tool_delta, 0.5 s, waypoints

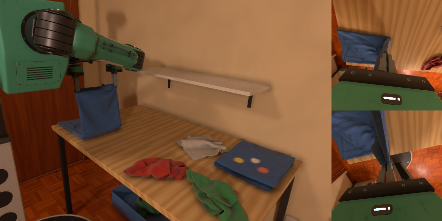R -473 288 1184, 7 100 -5, 71 -9 -70, 4. L -304 288 1359, 5 100 -6, 72 -8 -69, 4. Base. Camera 584, 1 32 95, 100 -4 0

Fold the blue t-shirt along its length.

R502517501499500500497 L502517501500500500497 B498514500
